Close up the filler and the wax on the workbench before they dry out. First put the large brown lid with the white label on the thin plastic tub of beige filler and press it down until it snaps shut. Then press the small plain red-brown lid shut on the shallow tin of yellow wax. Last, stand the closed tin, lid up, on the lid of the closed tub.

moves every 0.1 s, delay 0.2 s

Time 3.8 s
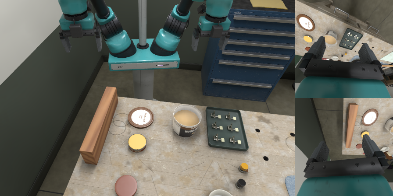C545 R445593401500600501600500507094 L556600416500600501600500507094

hold
R502503501500502500500 L497502497500498500500
R505507502500505500500 L493505493501494501500
R508511504500507500500 L489509488501489502500
R510514505500509500500 L486511484501486502500
R511516506500511500500 L484512482501485502500
R513518506500512500500 L482514480502484503500
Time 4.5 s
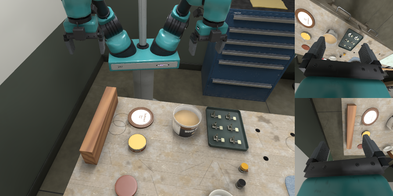C545 R448597403500600501600500496094 L552603412497600502598502521094

R514518507500512500500 L482514480502483503500
R514519507500513499500 L482515480501482503500
R513518507500513499500 L482514480501483502500
R513519506500512500500 L482514480501483502500
R513519506500512500500 L482514480501483503500
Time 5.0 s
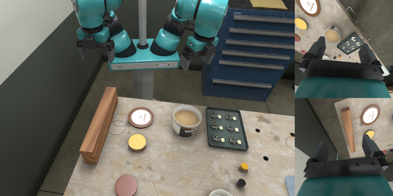C545 R455606406500600501597500475094 L543610402492600503587505549094

R513518507500512500500 L483514480501483503500
R513518506500512500500 L482515479502483503500
R513518506500512500500 L482514480501483503500
R513518507500512499500 L482514480501483503500
R513518507500512499500 L482514479501483503500
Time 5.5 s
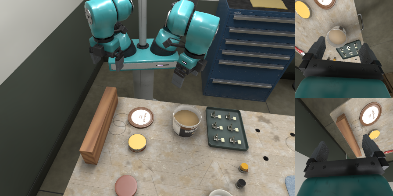C545 R462616409500600501588501453094 L532618391487599503567506574094

R513519506500513500500 L482514479502483502500
R513518506500512500500 L482513480502483502500
R513518506500512500500 L482514480501483503500
R513518507500512500500 L482514480501483503500
R513519507500512500500 L482514480501483503500
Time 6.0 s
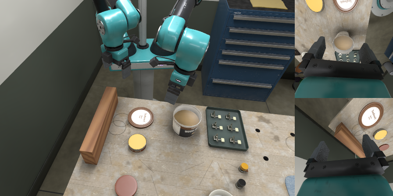C545 R470628413500600501573500432094 L521626379481598501535506593094

R512519506500512500500 L481514479501482503500
R512520505500512499500 L482514479501482503500
R511520505500512499500 L482515480501483502500
R510521504500513500500 L483516480501483502500
R509521503499513500500 L483517481501483503500
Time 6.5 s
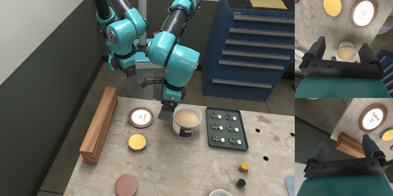C545 R476637416500600501558500418094 L512633369477597497506504600094

R507522503500512500500 L485519483501483503500
R506523503500512500500 L486522484501483503500
R505526501500510500500 L488528486501486502500
R505529501500506500500 L489534489501491501500
R504531500500503500500 L491538492501495501500
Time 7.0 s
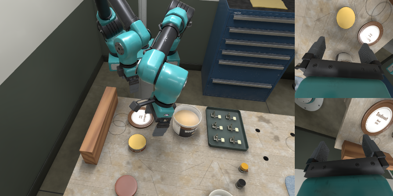C545 R481649417500600500537500407094 L503644359474596492474501596094

R503529499 L495537497
R502525498 L498533500
R501521499 L499526501
R500514500 L500517501
L500507501
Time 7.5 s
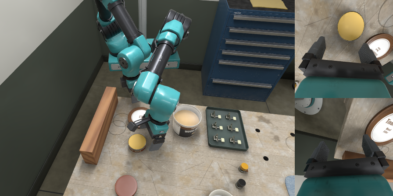C545 R482666417500600500533500406094 L500664357474596491467500594094

L500501500
hold
hold
R500503501 L500504503
R500509503 L499509507
R500512503 L500511507
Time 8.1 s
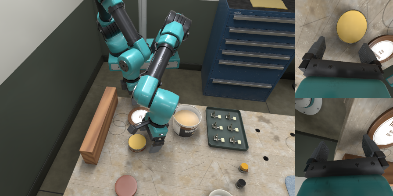C545 R482667417500600500533500406094 L500666357474596491467500595094

R500510501 L500510503
R500507500 L500508500
R500505500 L500506500
R500503500 L500505500499500500500
hold
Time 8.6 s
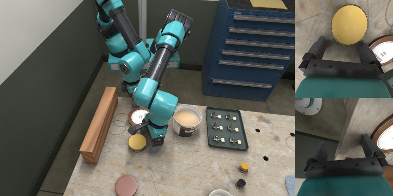C545 R482672418500600500533500406094 L500671359474596492467499595094

hold
R501500498 L499502501
R501499496 L498499503
R502499495 L497498505
R502499495 L498498505
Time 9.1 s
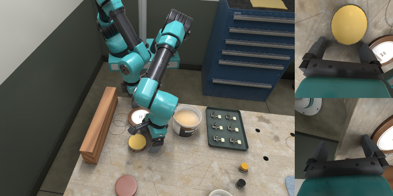C545 R483672417500600500533500406094 L500670360474596492467499594094

R502500496 L499500505
R501500496 L498500504
hold
R501500497
hold
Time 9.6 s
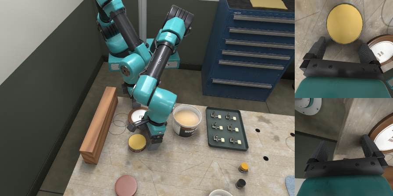C545 R483672416500600501533501406092 L499670362474596490467501594092

hold
R502489497 L499489503
R502476496 L500477503
R503464496 L500465503
R503458496 L501460502
R505453494499499499500 L506454502501499500500
R509455492499497499500 L513456501502497500500
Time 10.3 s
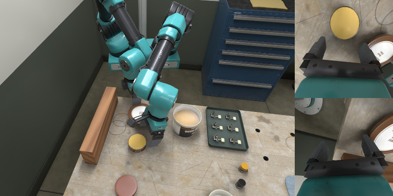C545 R484661416499600501533501406092 L500659361474596490467501594092

R518466488499494499500 L526467499502494501500
R527478484499492499500 L539481496501492501500
R532490482499492500500 L546492495501491501500
R534496481498492500500 L548497495502491500500
R536499480498491499500 L548500495502491500500
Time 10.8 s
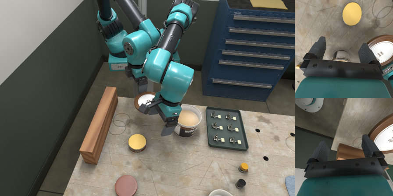C545 R492644411500600501543501410092 L514642359475596487457501590092

R535499480499491499500 L547500495501492500500
R535500481499491499500 L547501496501492501500
R533501481498492499500 L543502496501492501500
R529502484498493499500 L536502497501493500500
R524503486499495499500 L529504498502495500500
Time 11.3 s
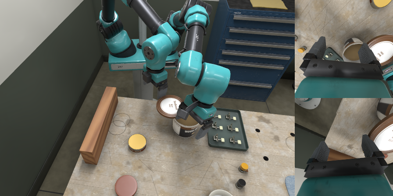C545 R508644403499600501556502417092 L538642355478596484444501583092

R520505489 L521506499502497501500
R516506492498499499500 L513507499501499501500
R510503495 L505505500
R505501496 L501503502
L498501502
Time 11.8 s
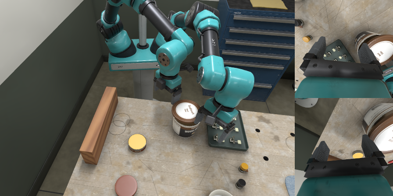C545 R520646397500600501563501423092 L554644352479596482437501577092

hold
hold
R502500497499501500500
hold
hold
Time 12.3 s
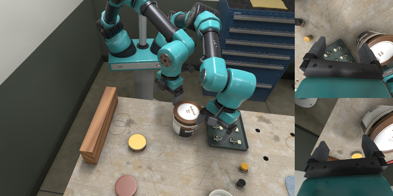C545 R521647397500600501563501423092 L554644352479596481437501577092

R502503497 L496505502
R502507497 L496509502
R501508497 L497510502
R501505497 L497507502
R501503496
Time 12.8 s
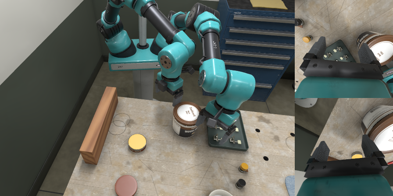C545 R521649397499600501563501422092 L554646351479596481437501577092

L497502502
R502499497
R503499498 L498501503
hold
R501499498 L497500504
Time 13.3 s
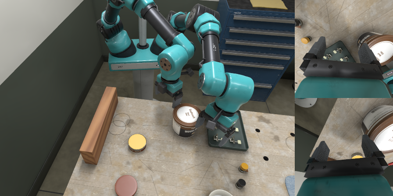C545 R521650397499600501563501422092 L554648351479596481437501577092

L496501504
R500499497 L495501503
hold
R501499496 L496500501
R502499496 L497501501
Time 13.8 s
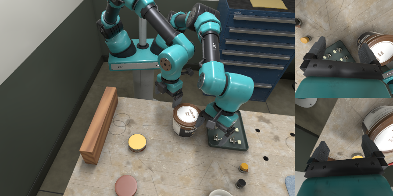C545 R520651397499600501563501422092 L554648352479596481437501577092

R502500496
R502501497 L497502503
R502502498 L497503503
hold
hold
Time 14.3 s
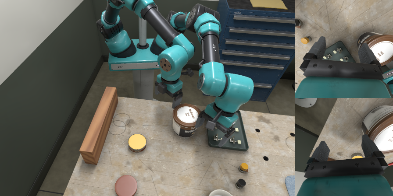C545 R520651397499600501563501422092 L554649351479596481437501577092

hold
R499500501 L500502499501500500460
R495499503 L503501496501500500460
R491490502 L503497498501501500460
R489480499500499500500 L502494501501501500460
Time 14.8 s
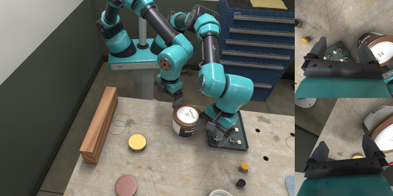C545 R520651397500600500563500422094 L555649350479596482437501577079

R486481487499494501500 L501494502501500499460
R483488475498488502500 L502494501501500499500
R485495473497479504500 L501493501501500499500
R489498477496471506500 L501493502501500499500
R491501480496468507500 L500493503501500499500
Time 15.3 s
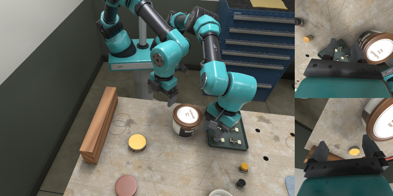C545 R512643389497600497576500435094 L556646351480597484437500578034

R492502480495467507500 L499495504502500498500
R492500479495467507500 L497496506502500498500
R492500479495467507500 L495496508502500498500
R492501479495467507500 L494496509502500497500
R491502480495467507500 L494497509502500497500
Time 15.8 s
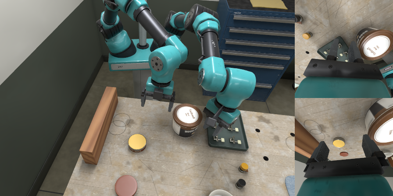C545 R507644378490598485599509492094 L555643354483598487437500578030

R492501480495467506500 L494498509503500497500
R493500480496467506500 L494497509503500497500
R493501479495467507500 L493498510502500497500
R493501479495467507500 L493498510502500497500
R493501479495467507500 L492499510503500497500
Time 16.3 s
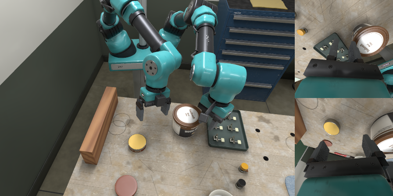C545 R503644367492595471583523551094 L551642359489599491437500578030

R493501479495467507500 L492500510503500498500
R492500480496468509500 L492500510502500498500
R492500480496469512500 L492500510502500497500
R492501480495471515500 L492500510503500497500
R491501480495472518500 L492501509503500497500
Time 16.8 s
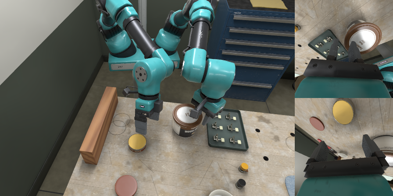C545 R498645356498592461534537586094 L547641365495600495437500578030

R491500480495472519500 L492501508502500498500
R491500479495472519500 L492501508501500498500
R492501480495473518500 L494500508501500499500
R492501479494473518500 L494500507501500499500
R492499479494472519500 L494500507
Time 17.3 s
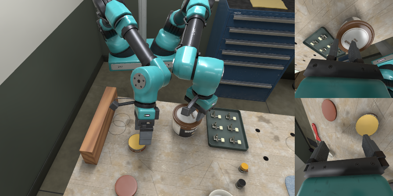C545 R493645345491586451472545584094 L543642369499600499437500578030

R492500480495472519500 L493501507501500499500
R492500480495472519500 L494501507
R492500479495472518500 L494502507
R493500480495473518500 L494507508
R492501480495472519500 L493513507
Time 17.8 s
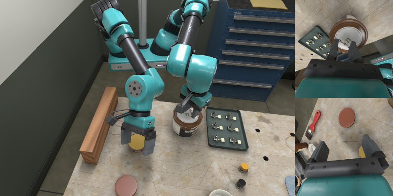C545 R489645334491579439424534555094 L540642373500600500437500578030

R493502479494472519500 L496513504
R493503479495474517500 L499510501
R490510475496480513500 L500507500
R489518471497487509500 L500506500
R490527474498493505500 L500506500
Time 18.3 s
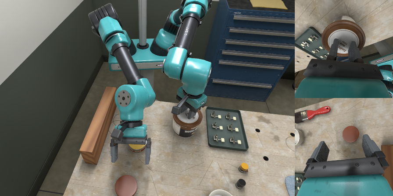C545 R484647321500571430400504504094 L538648375500600500437500578030

R492532481 L500507500
R496529489500500500500 L500510500
R498524494 L500511500
R499514497 L500511500
hold
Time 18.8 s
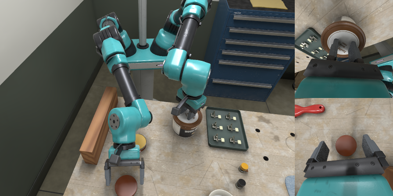C545 R481661313501571429400500498094 L538649375500600500437500578031

hold
hold
R500506499 L500504500
R500512498 L500496500
R500514499 L500486500
R500511500 L500477500
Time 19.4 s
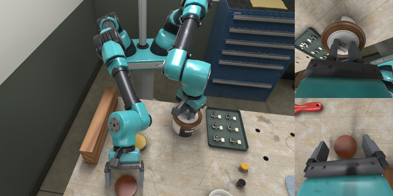C545 R480664312501571429400500498094 L538649375500600500437500578031

R500508500 L500475500
R500505499 L501478500
L500487500
L500495500
hold
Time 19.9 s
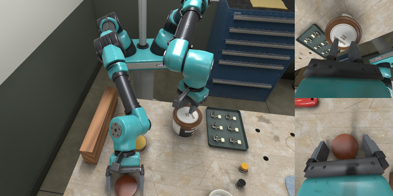C545 R481670312501571429400500498094 L538638376500600500437500578030

hold
R500501500500500500466
hold
hold
R500501500
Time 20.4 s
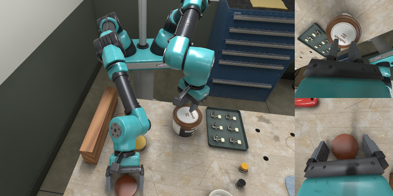C545 R480670312501571429400500498084 L538637376500600500437500578030

hold
hold
R500499500 L501499500
R500491502 L507493502
R501480505 L515487505
R502472514 L525484510
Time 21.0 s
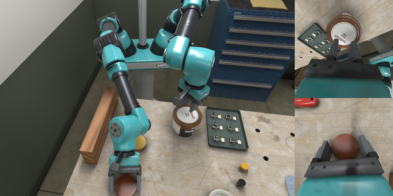C545 R480669312501571429400500498077 L539637376500600500437500578030

R504474524 L534486513
R506481534 L539486515
R507492542 L541487516
R507498545 L542486516
R507500547 L543485517
